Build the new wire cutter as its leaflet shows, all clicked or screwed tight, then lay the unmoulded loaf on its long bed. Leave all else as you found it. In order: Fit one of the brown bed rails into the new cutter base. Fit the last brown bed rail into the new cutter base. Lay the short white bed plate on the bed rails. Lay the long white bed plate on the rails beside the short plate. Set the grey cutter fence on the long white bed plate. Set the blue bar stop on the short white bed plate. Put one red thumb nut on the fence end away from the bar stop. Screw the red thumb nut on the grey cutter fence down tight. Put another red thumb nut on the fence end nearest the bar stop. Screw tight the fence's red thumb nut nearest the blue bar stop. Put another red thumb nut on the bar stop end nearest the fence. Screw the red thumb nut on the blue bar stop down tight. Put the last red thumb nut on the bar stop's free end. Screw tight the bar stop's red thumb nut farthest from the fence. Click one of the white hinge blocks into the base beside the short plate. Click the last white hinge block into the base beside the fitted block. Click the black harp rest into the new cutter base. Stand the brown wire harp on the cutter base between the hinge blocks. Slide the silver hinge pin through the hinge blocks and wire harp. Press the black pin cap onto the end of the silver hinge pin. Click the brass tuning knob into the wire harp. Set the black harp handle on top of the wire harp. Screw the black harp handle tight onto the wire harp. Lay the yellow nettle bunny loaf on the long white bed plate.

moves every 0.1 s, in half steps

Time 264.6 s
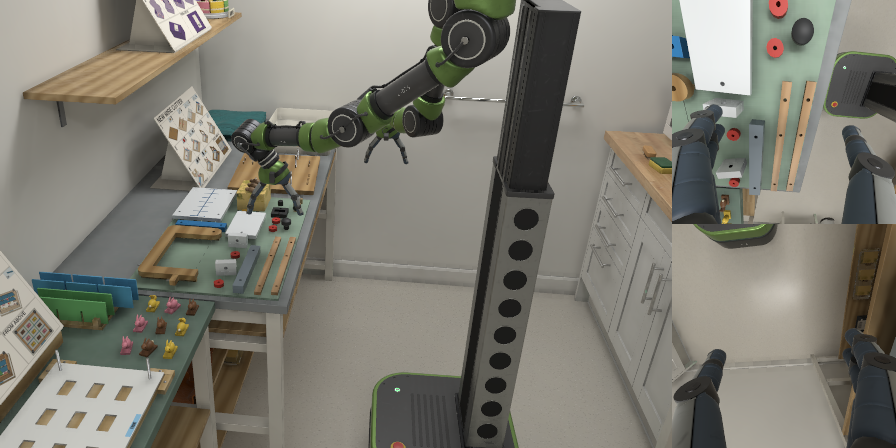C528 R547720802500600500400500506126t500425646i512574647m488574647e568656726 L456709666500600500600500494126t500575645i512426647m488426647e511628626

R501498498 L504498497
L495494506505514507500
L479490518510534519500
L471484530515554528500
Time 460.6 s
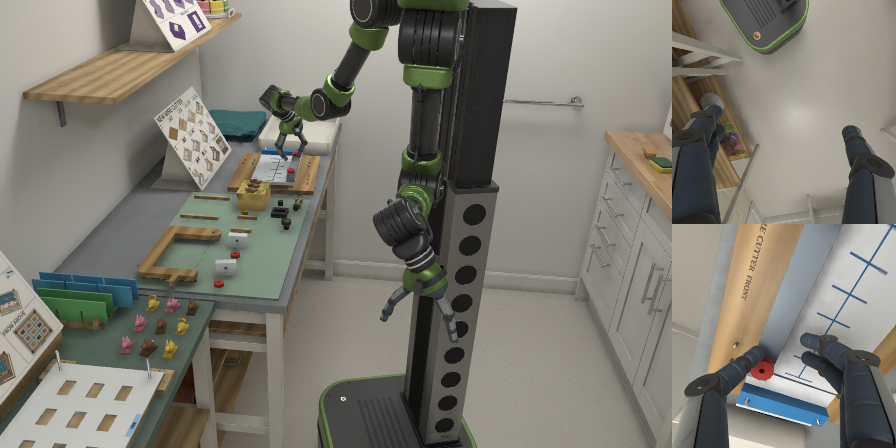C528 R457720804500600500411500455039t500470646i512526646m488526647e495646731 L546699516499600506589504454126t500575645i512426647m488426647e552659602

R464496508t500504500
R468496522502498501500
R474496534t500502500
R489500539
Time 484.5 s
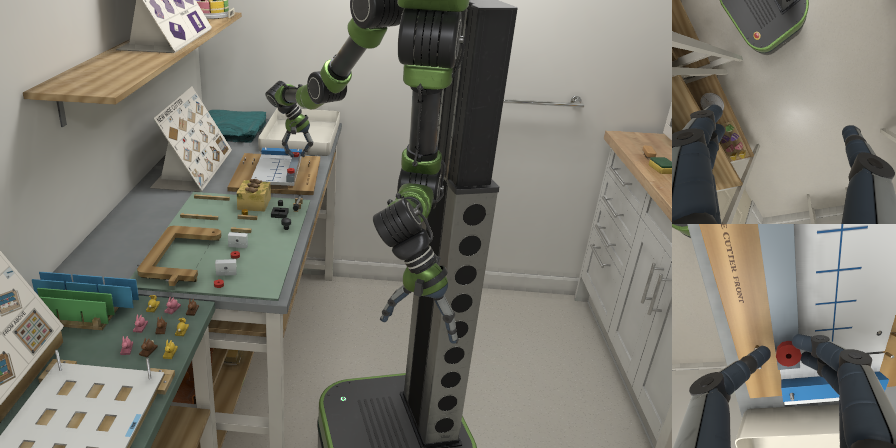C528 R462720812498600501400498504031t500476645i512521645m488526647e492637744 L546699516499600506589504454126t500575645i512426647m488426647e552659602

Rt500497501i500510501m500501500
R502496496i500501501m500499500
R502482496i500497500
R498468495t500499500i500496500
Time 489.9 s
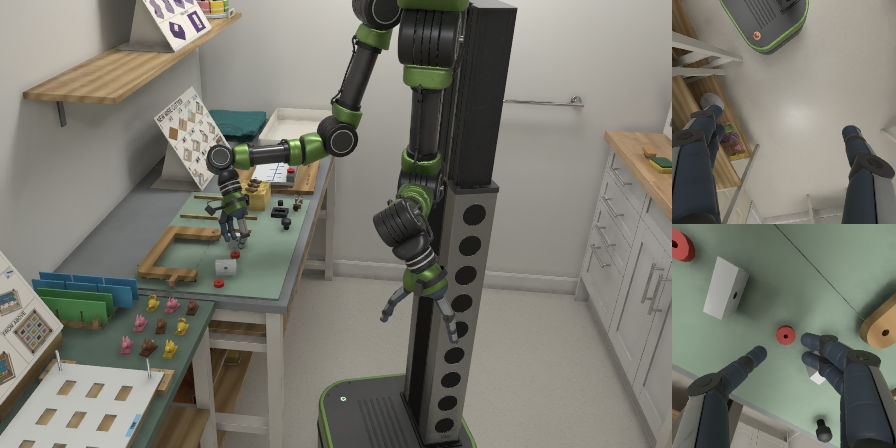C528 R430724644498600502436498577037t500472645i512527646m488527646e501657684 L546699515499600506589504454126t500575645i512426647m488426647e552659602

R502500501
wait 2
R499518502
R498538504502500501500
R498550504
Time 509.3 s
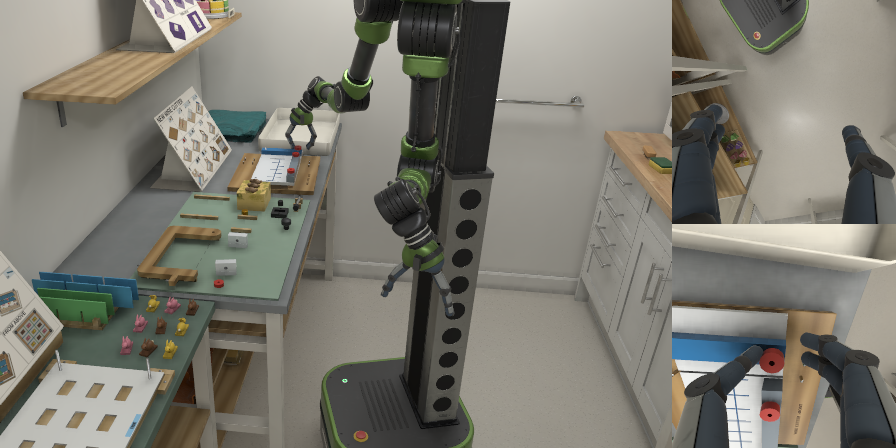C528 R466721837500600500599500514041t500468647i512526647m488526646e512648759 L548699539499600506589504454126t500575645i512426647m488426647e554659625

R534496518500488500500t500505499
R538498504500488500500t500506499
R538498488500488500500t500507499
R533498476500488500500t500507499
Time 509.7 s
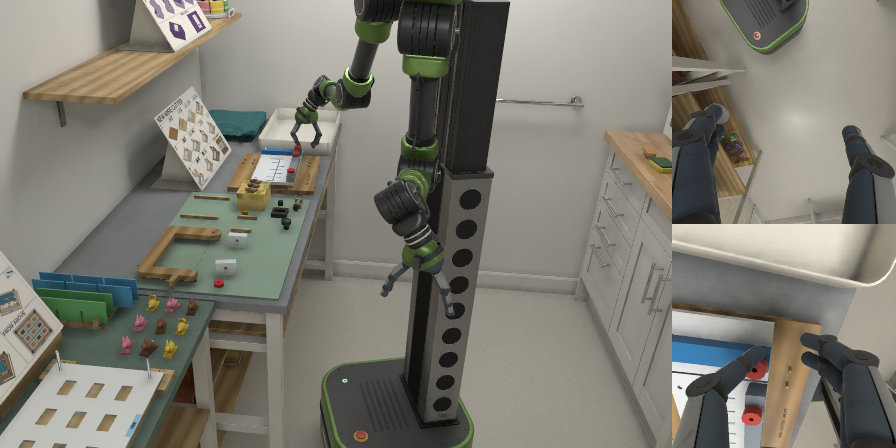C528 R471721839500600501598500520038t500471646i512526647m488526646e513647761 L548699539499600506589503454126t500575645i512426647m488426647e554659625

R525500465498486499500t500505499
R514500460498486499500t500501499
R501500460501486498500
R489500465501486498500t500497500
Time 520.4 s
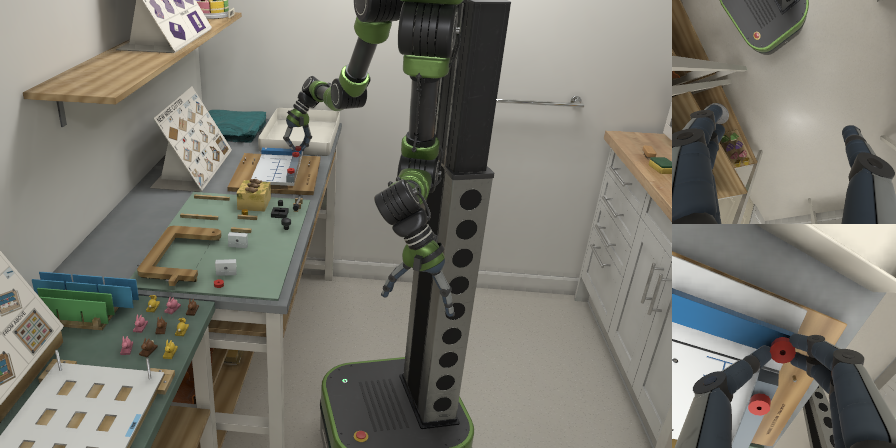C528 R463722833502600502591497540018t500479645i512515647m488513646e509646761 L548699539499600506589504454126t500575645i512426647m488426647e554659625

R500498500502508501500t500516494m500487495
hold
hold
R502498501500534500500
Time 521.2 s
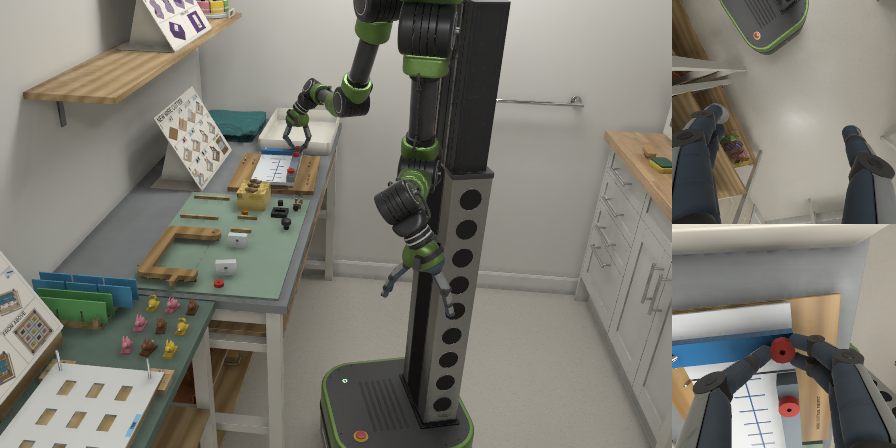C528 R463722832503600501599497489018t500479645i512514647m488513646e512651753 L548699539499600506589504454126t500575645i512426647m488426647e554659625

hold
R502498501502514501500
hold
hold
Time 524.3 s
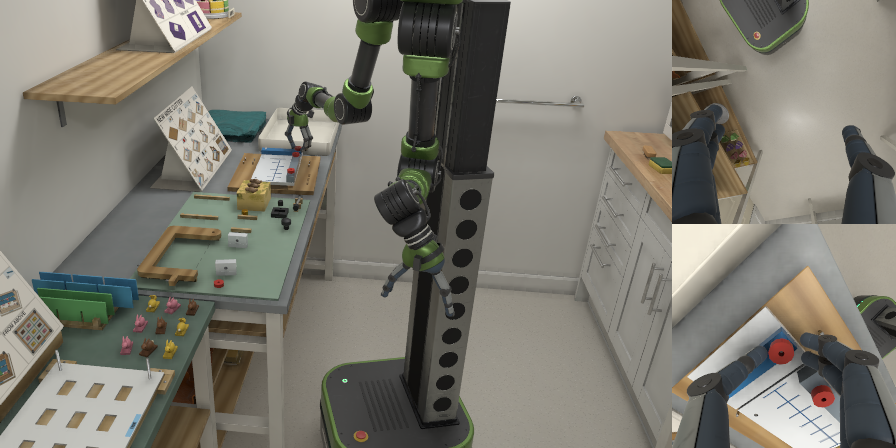C528 R463721832504600499585496447036t500473645i512526647m488526646e513654746 L548699539499600506589504454126t500575645i512426647m488426647e554659625

R499494502499376502500
R499496502499374502500
R500496500499374502500
R500498500499374502500
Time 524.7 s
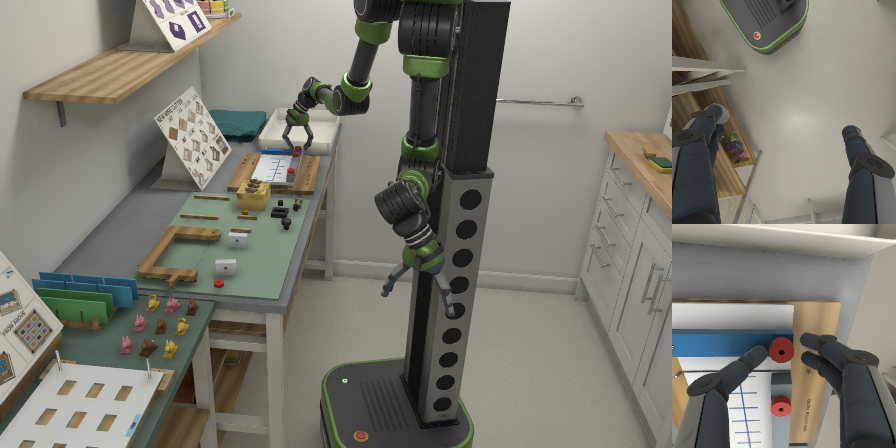C528 R463721833504600502599496517036t500473645i512526647m488526646e511649756 L548699539499600506589504454126t500575645i512426647m488426647e554659625

R500500500499374502500
R498502499499374502500
R499502497499396502500t500505500i500494500m500495500
R500500496499434502500
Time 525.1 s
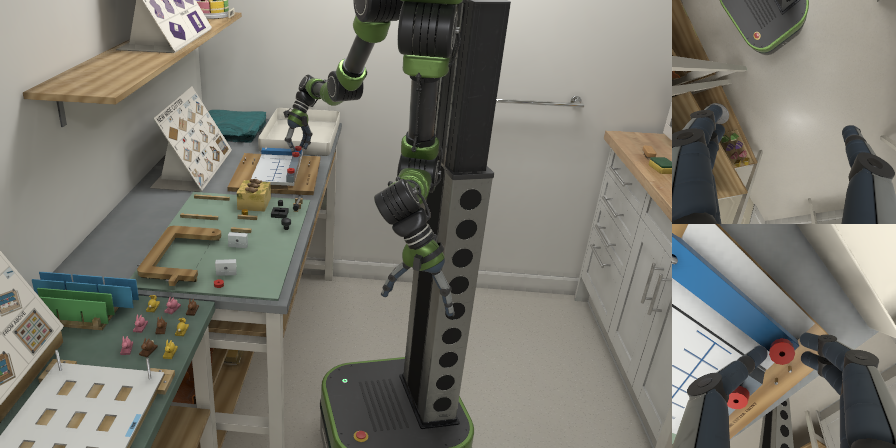C528 R463722833501600504564496577034t500474645i512525647m488525646e505641768 L548699539499600506589504454126t500575645i512426647m488426647e554659625

Ri500494500m500495500
Rt500505500i500494500m500495500
Ri500494500m500495500
Rt500505500i500494500m500495500
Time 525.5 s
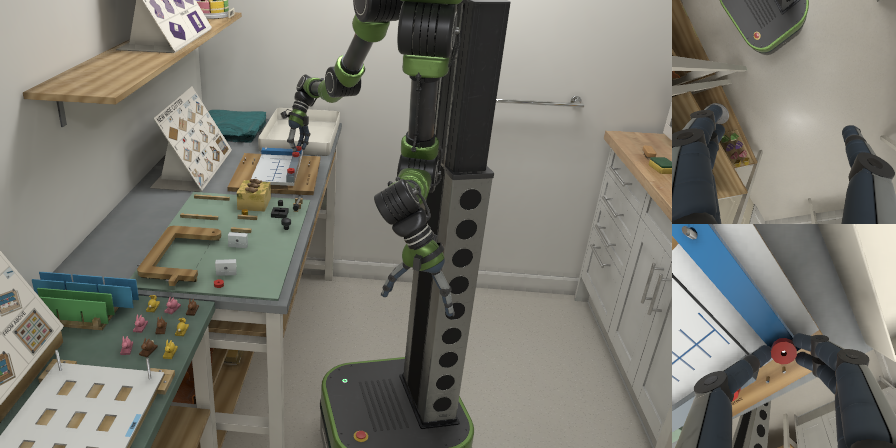C528 R462722833500600503553497584022t500479646i512518647m488519646e504639770 L548699539499600506589504454126t500575645i512426647m488426647e554659625

Rt500499500i500499499m500495500
Rm500495500
Ri500500499m500498500
Rt500509498i500493499m500497499
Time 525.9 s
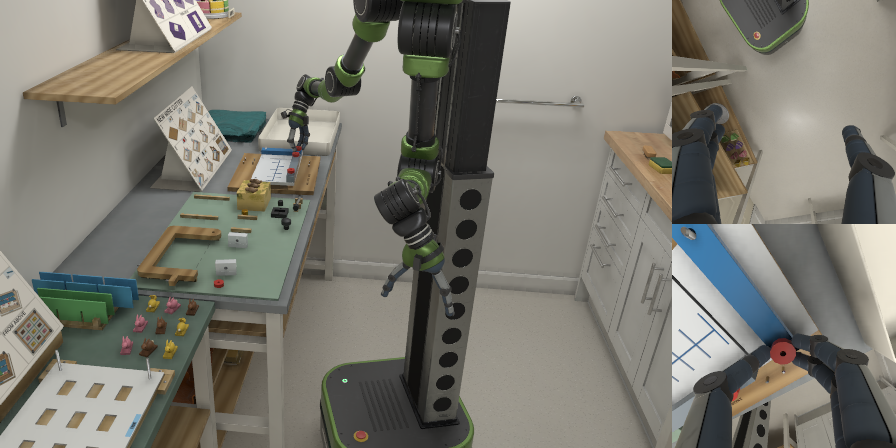C528 R462722833500600503554497584021t500478646i512517646m488515647e504639770 L548699539499600506589504454126t500575645i512426647m488426647e554659625

Rt500515495i500489497m500494497
Rt500510497i500493498m500496498
R503498499500518500500t500510496i500492497m500494497
R503498499500550500500t500511496i500490496m500493497
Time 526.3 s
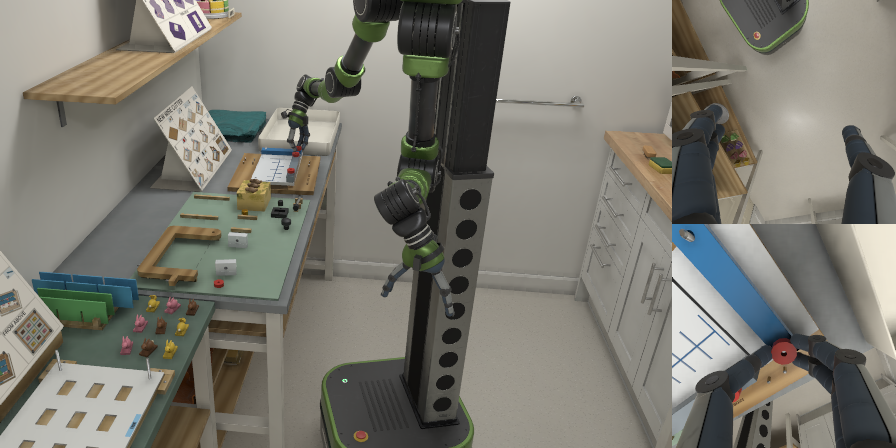C528 R462722833501600503558497582018t500480645i512516647m488515646e504639770 L548699539499600506589504454126t500575645i512426647m488426647e554659625

R504498500500580500500t500512495m500492497
R504498500500598500500t500514495i500488496m500491497
R501498503502586501500t500516494i500486495m500490497
R501498503502556501500t500518494i500486495
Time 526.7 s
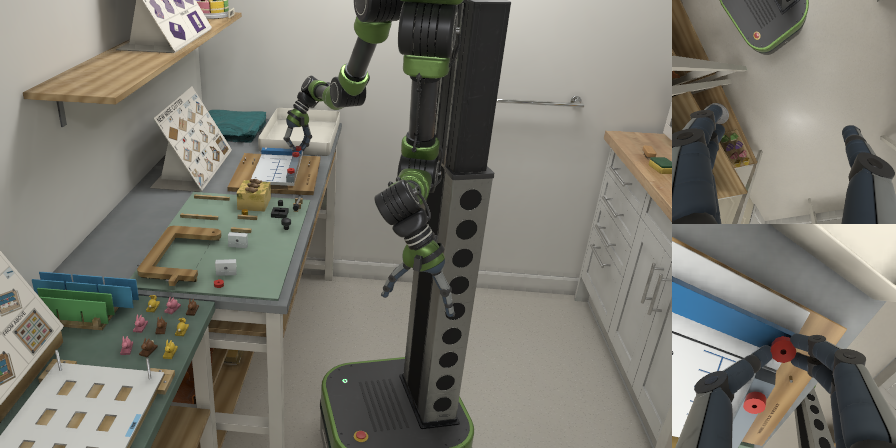C528 R463722832503600502589497545018t500480645i512515647m488514646e508645762 L548699539499600506589504454126t500575645i512426647m488426647e554659625

Rm500490496
Rt500517494
Ri500485494
hold
R501498503500508500500
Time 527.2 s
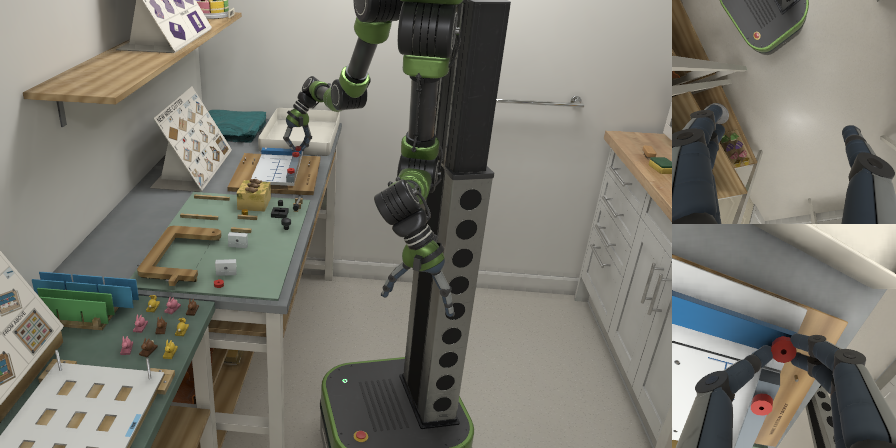C528 R463722832502600502592497539017t500480645i512516647m488514646e509647760 L548699539499600506589504454126t500575645i512426647m488426647e554659625

R503498504500536500500
R503500504502568501500
R504498502502592501500
R504498502502598501500
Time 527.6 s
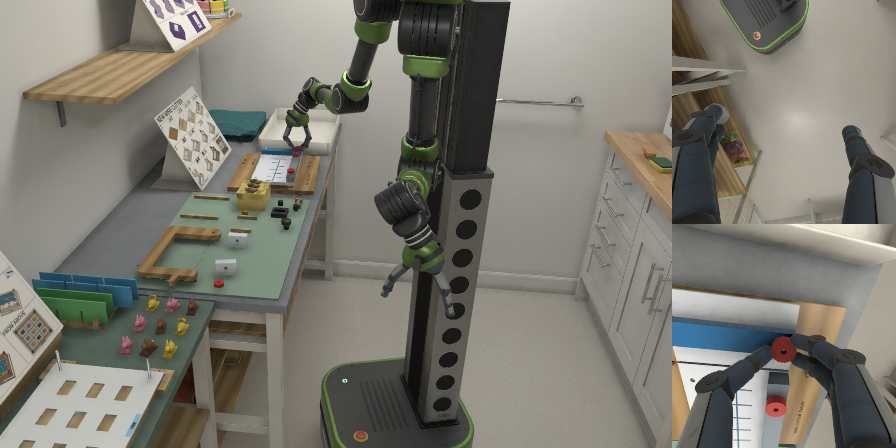C528 R462722832503600501599497511018t500480645i512515647m488514646e511650755 L548699539499600506589504454126t500575645i512426647m488426647e554659625

R503498504502574501500
hold
hold
R504498500
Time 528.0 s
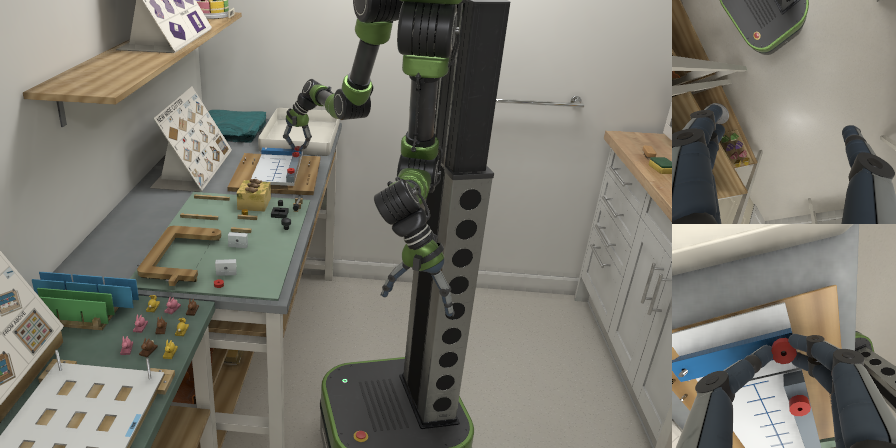C528 R462722833503600500598497480016t500481645i512514646m488515646e512652751 L548699539499600506589503454126t500575645i512426647m488426647e554659625

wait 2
Rt500509497i500494498m500494498
Rt500499500i500499500m500499500
Rt500498500i500502500m500501500
Rt500497500i500503500m500503500
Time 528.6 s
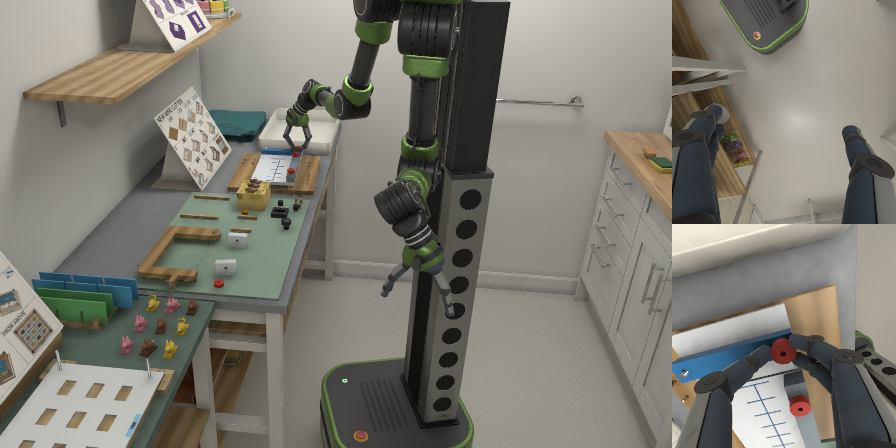C528 R463721833503600501598497479019t500478645i512514647m488516646e512652750 L548699539499600506589504454126t500575645i512426647m488426647e554659625

Rt500497500i500504500m500504500
Rt500493500i500511500m500510500
Rt500492500
Rt500492500
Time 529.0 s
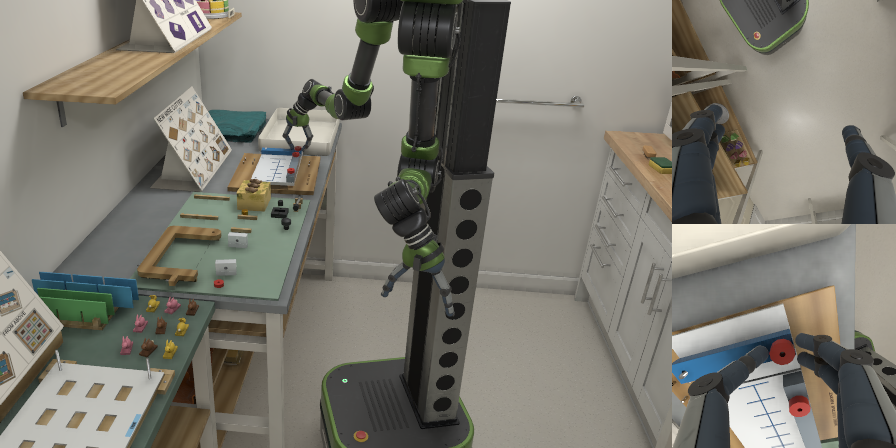C528 R463721833503600501598497479034t500472645i512523647m488523646e512652750 L548699539499600506589504454126t500575645i512426647m488426647e554659625

hold
Rt500497500
R501492498
R501476498
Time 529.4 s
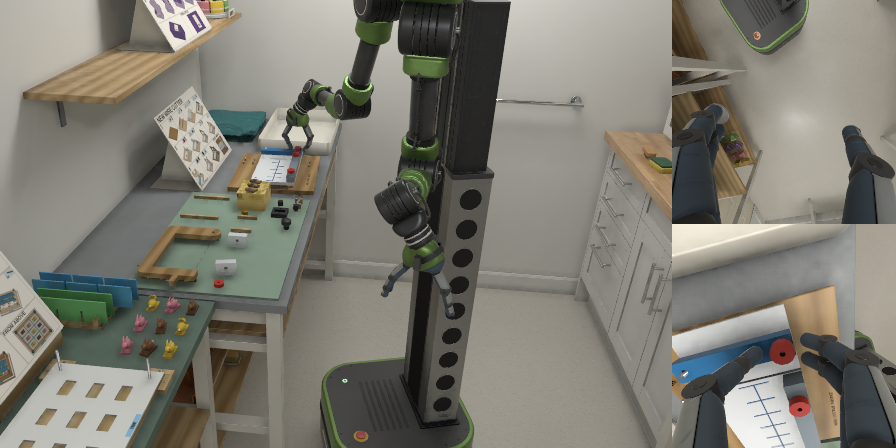C528 R463721833503600501598497479041t500468645i512526647m488526646e512652750 L548699539499600506589504454126t500575645i512426647m488426647e554659625

R499462484500498500500t500502500
R495452461500494500500t500505500
R490456423500486500500
R485466386500480500500
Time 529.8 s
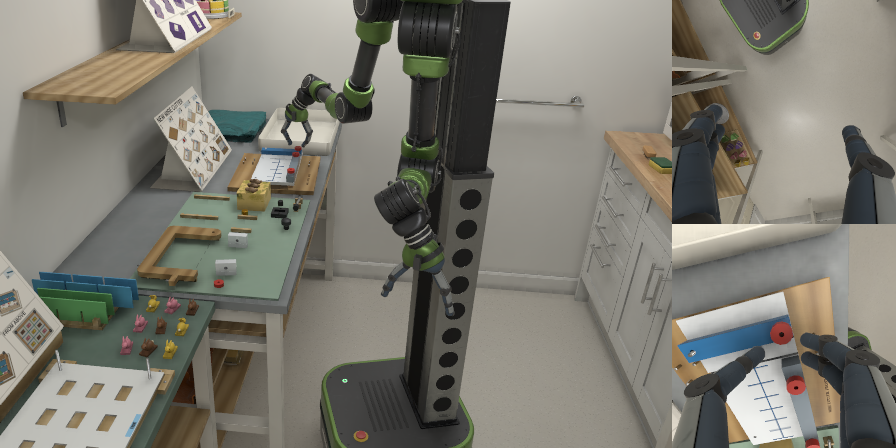C528 R462715828503600501598497482038t500471645i512526647m488526646e514654745 L548699539499600506589503454126t500575645i512426647m488426647e554659625

R481480355500474500500
R476488341498472499500
R477492337498472499500
R477494337498472499500
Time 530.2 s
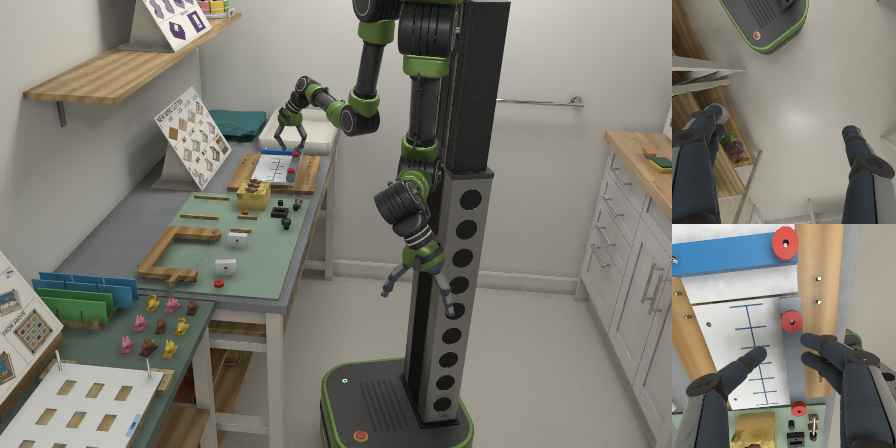C528 R457712803503600502600497497037t500472645i512526647m488526646e519659728 L548699539499600506589503454126t500575645i512426647m488426647e554659625

R478496338498470499500
R477496337497470501500
R477498337497470501500
R477498337499470502500
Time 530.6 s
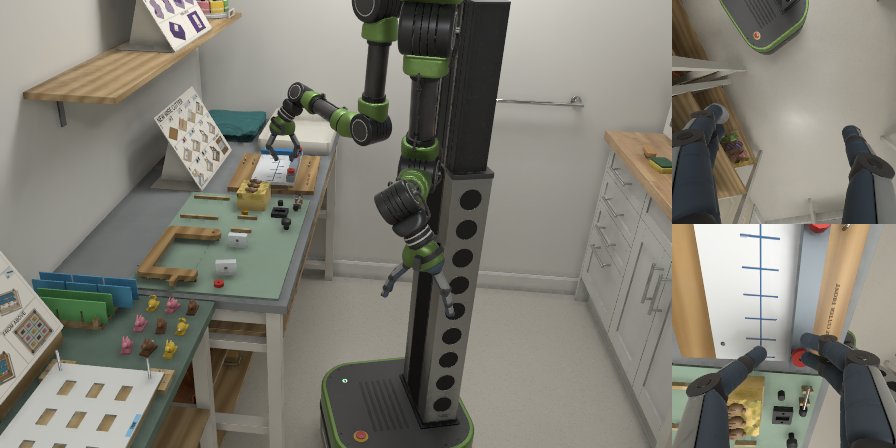C528 R453712775503600502599496514037t500472645i512526647m488526646e528661715 L548699539499600506589504454126t500575645i512426647m488426647e554659625

R477500337499470502500
R477500337497470501500
R477500337497470501500
R477502337497470501500
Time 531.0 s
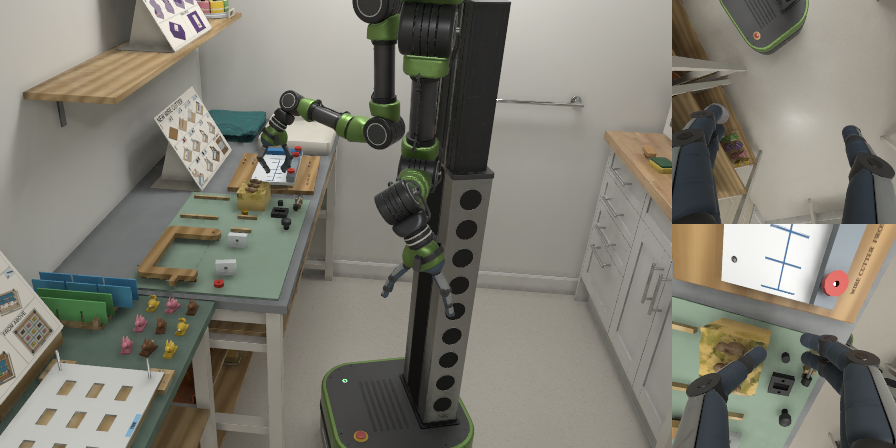C528 R448711748503600503595496532037t500472645i512526647m488526646e538660709 L548699539499600506589504454126t500575645i512426647m488426647e554659625

R477502337497472501500
R475504336497472501500
R475504336498470499500
R474504338497470501500
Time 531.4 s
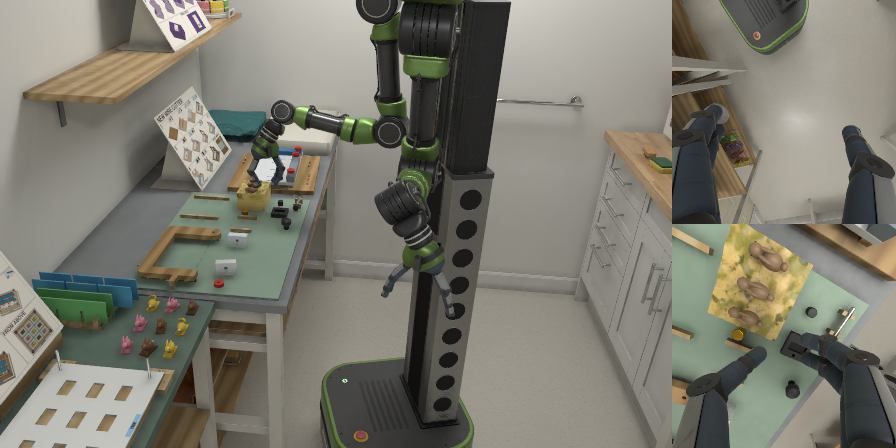C528 R444712721503600503588496547037t500472645i512526647m488526646e542659712 L548699539499600506589504454126t500575645i512426647m488426647e554659625

R474504338497470501500
R475506336497470501500
R473506335497472501500
R473506335497472501500
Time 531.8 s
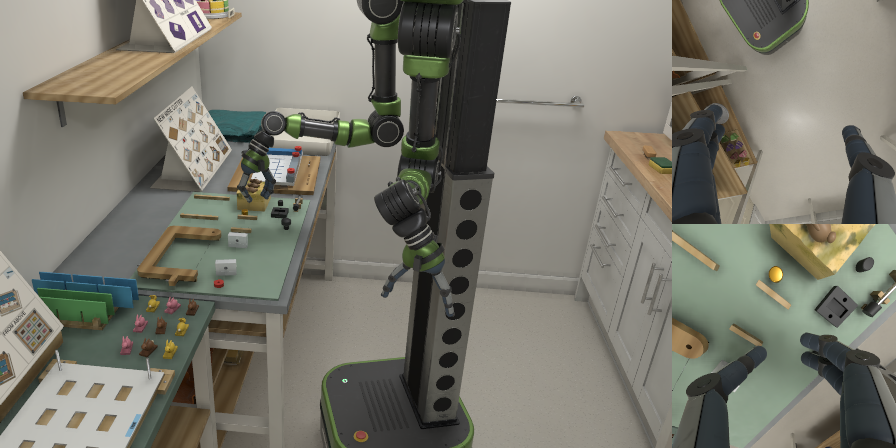C528 R439713693502600504579496562037t500472645i512526647m488526646e536660716 L548699539499600506589504454126t500575645i512426647m488426647e554659625

R473508335498470499500
R473508335498470499500
R473510335498470499500
R473510335497470501500
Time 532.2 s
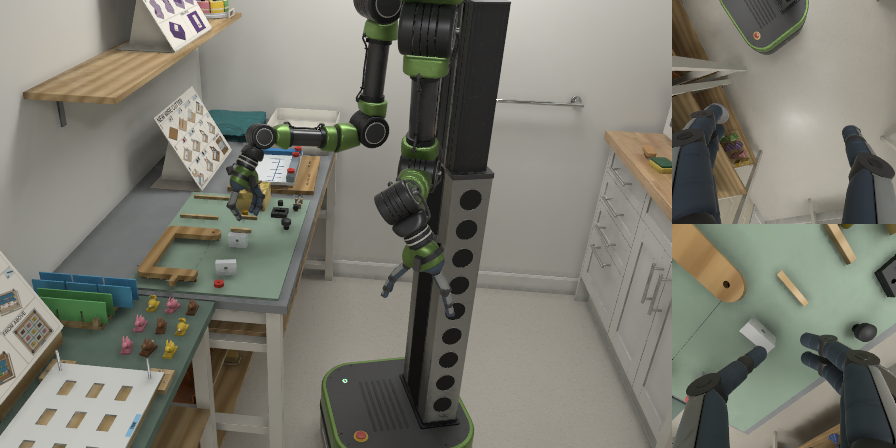C528 R434715666502600504567495574037t500472645i512526647m488526646e523660713 L548699539499600506589504454126t500575645i512426647m488426647e554659625

R475512336497470501500
R475512336496472500500
R475514336496472498500
R475516336497472501500
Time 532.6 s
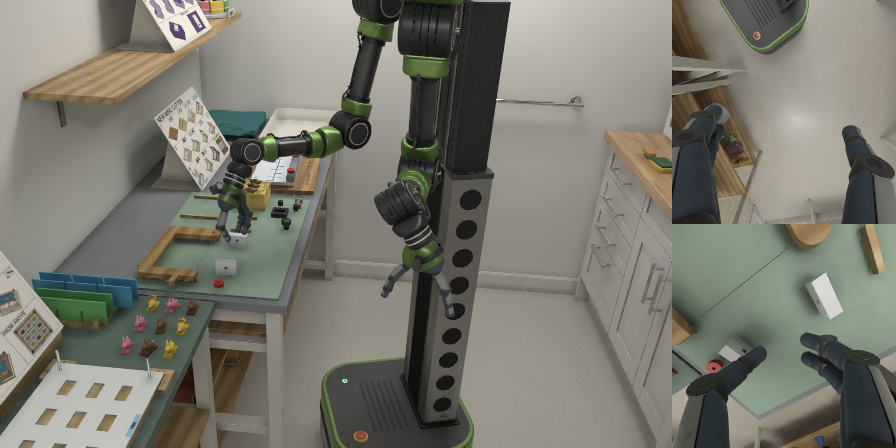C528 R429717639502600504553496585037t500472645i512526647m488526646e508658701 L548699538499600506589504454126t500575645i512426647m488426647e554659625

R475520340497472501500
R475526349497472501500
R479530372498476499500
R484534404497482501500
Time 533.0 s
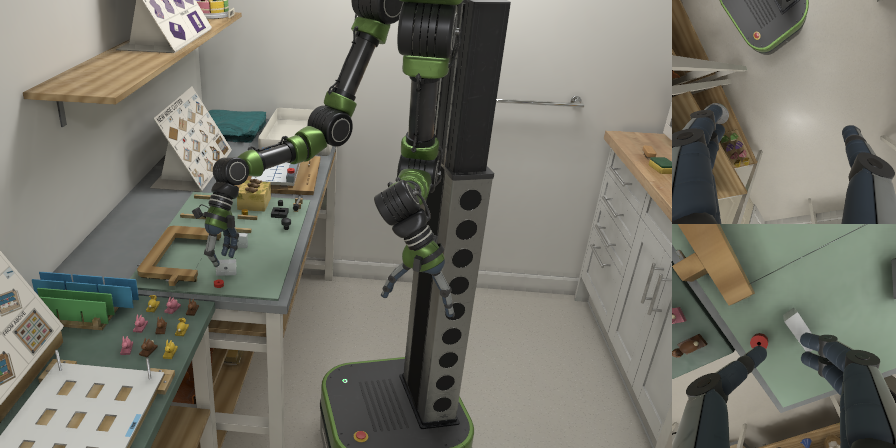C528 R425722613502600504539496592037t500472645i512526647m488526646e494649684 L548699538499600506589504454126t500575645i512426647m488426647e554659625

R490528441497490501500
R494518472
hold
hold
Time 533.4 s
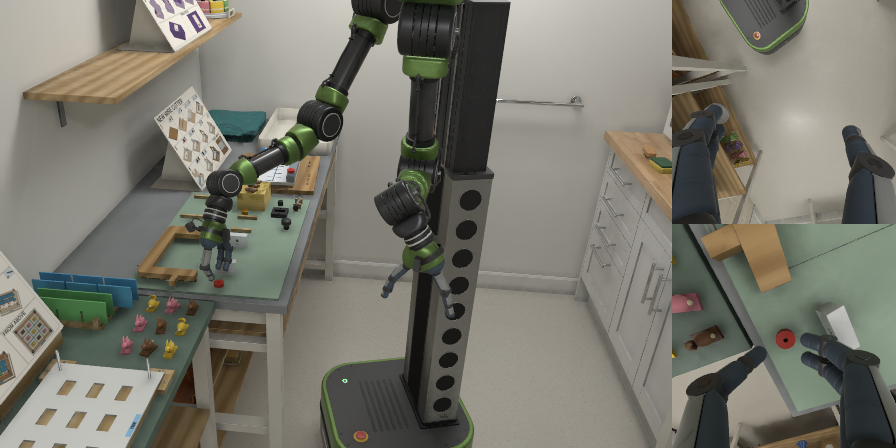C528 R423726605501600503535496594037t500472645i512526647m488526646e489643677 L548699538499600506589504454126t500575645i512426647m488426647e554658626

R501498503
hold
hold
hold
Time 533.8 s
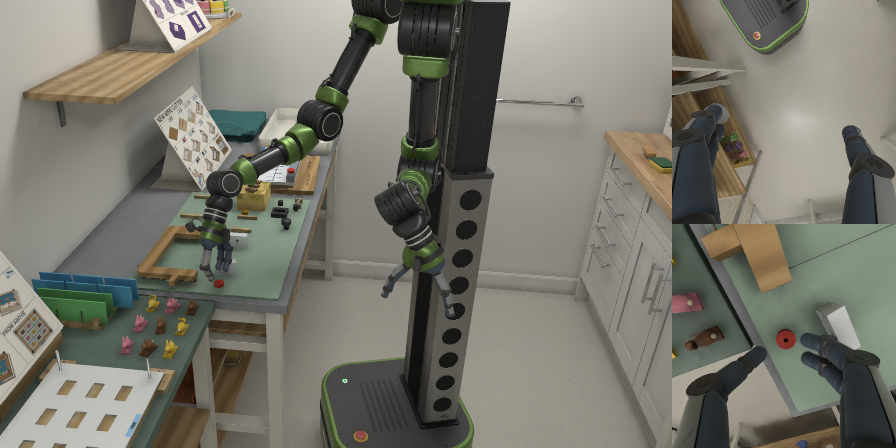C528 R423726605501600503535497594037t500472645i512526647m488526646e489643677 L548699538499600506589504454126t500575645i512426647m488426647e554659625

R502498505
hold
hold
hold
hold
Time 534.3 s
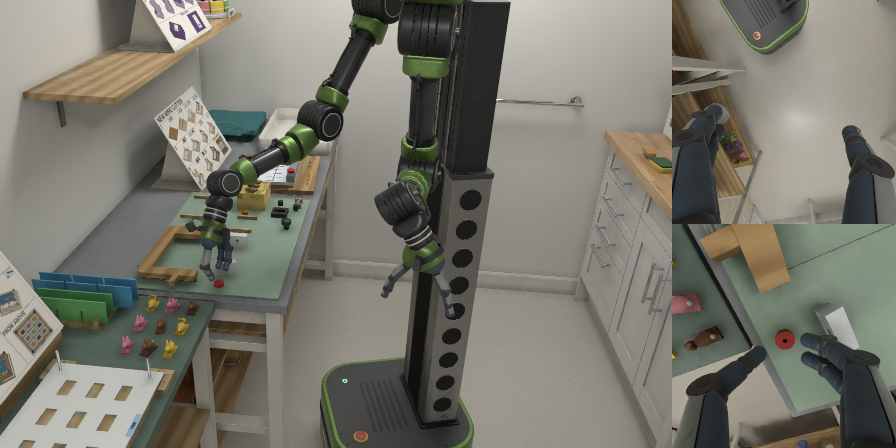C528 R423726606501600503535497594037t500472645i512526647m488526646e489644678 L548699538499600506589504454126t500575645i512426647m488426647e554659625

R503516504500498500500
R505532503
R505540503500498500500
R504536502
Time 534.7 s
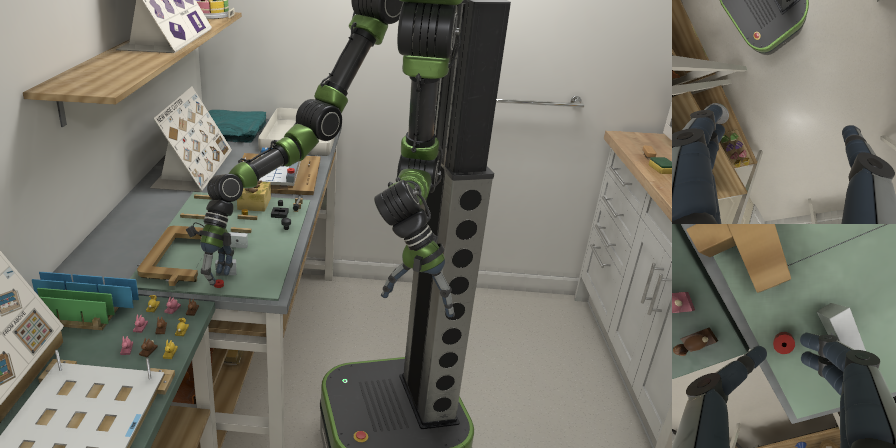C528 R424730606501600503534496594037t500472645i512526647m488526646e488642677 L548699538499600506589504454126t500575645i512426647m488426647e554659625

R503530504
R503524504
hold
hold
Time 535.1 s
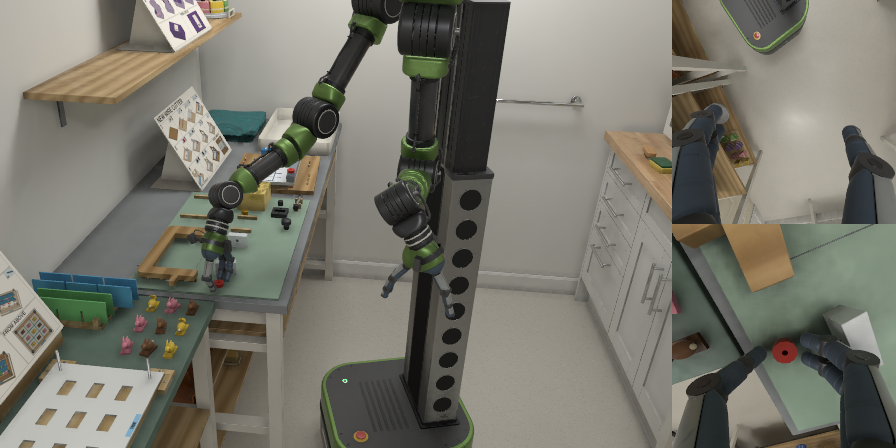C528 R424735606501600503534497594037t500472645i512526647m488526646e486640675 L548699538499600506589504454126t500575645i512426647m488426647e554659625

hold
Rt500503500i500496500m500497500
Rt500504500i500495500m500496500
hold
Rt500504500i500495500m500496500
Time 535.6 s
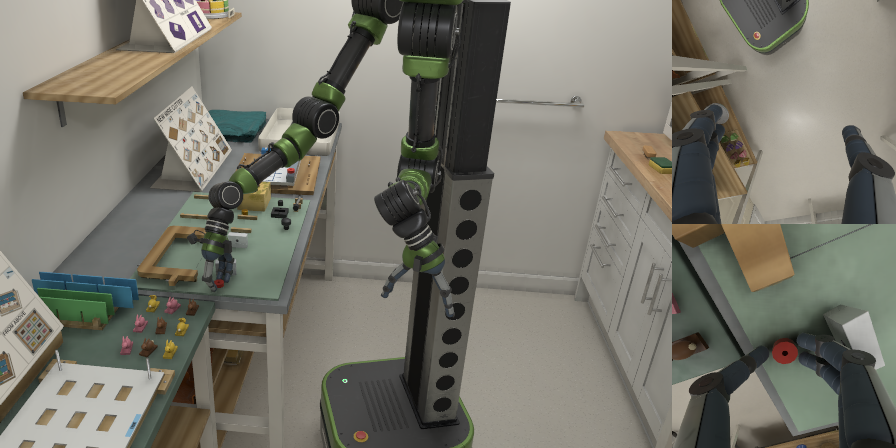C528 R424735606501600503534497594030t500475645i512522646m488523646e486640675 L548699538499600506589504454126t500575645i512426647m488426647e554659625

Rt500504500i500495500m500496500
Rt500504500i500495500m500496500
Rt500504500i500495500m500496500
Rt500504500i500495500m500496500
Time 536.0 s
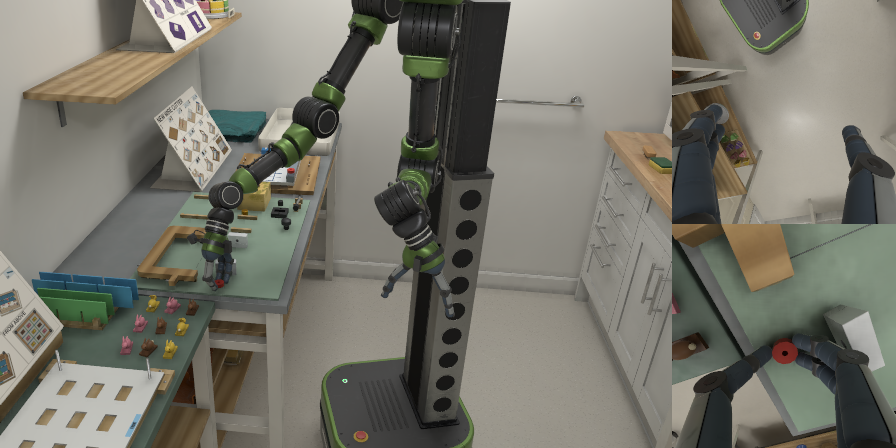C528 R424735606501600503534497594022t500479645i512517647m488519646e486640675 L548699538499600506589504454126t500575645i512426647m488426647e554659625

Rt500499501i500501500m500496501
Rt500502499i500498499m500499500
Rt500507498i500494498m500496499
Rt500512496i500490497m500493497
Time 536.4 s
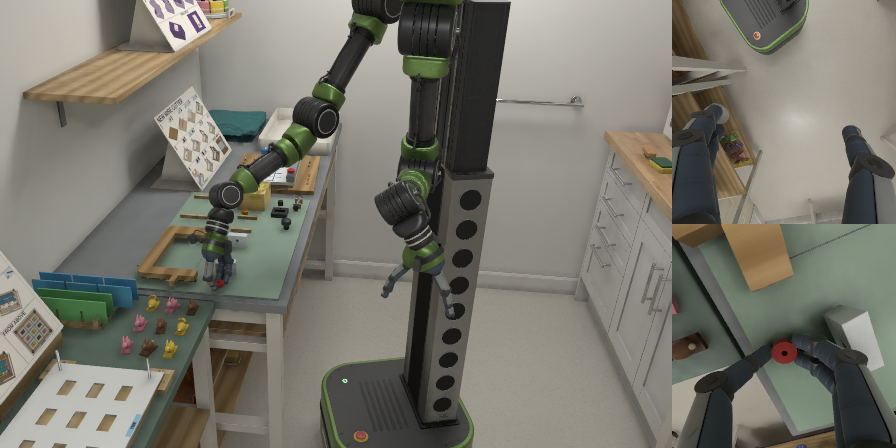C528 R424735606501600503534497594021t500479645i512517647m488517647e486640675 L548699538499600506589504454126t500575645i512426647m488426647e554659625

Rt500513495i500489496m500492496
Rt500513495m500491496
Rt500512496
Rm500490497
hold
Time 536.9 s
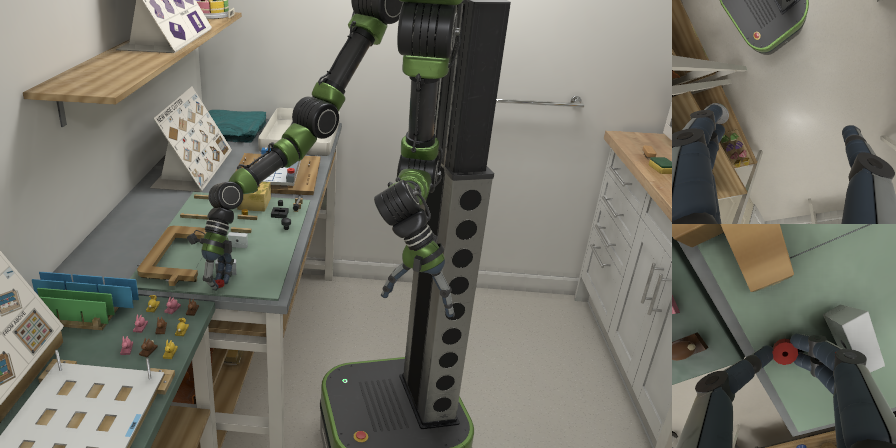C528 R424735606501600503534497594018t500481645i512516646m488517646e486640675 L548699538499600506589504454126t500575645i512426647m488426647e554659625

hold
R501488503
R501474503
R500452504
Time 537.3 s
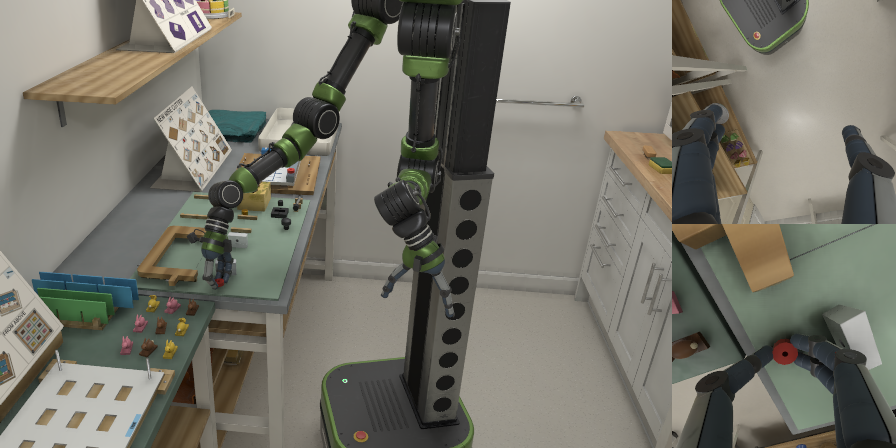C528 R424733606501600503534497594018t500481645i512516646m488517646e486641675 L548699538499600506589504454126t500575645i512426647m488426647e554659625

R499436511500498500500
R494428542500496500500
R487430577500492500500
R480442609500488500500
